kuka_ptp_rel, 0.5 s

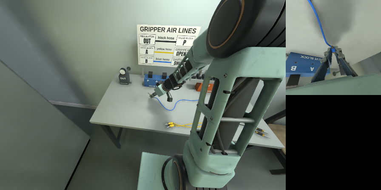R joints -6 19 -2 127 66 25 -104, 495 141 63, 33 40 -86, -76 65 1, 13. Torso joints 322. Base. Camera -1 146 607, 67 10 -74, 14 -99 0

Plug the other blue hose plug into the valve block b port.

PTP_REL {A1 -4.67, A2 -3.45, A3 -5.28, A4 0.07, A5 -4.85, A6 -6.38, A7 21.55}
GRIP(0.0)
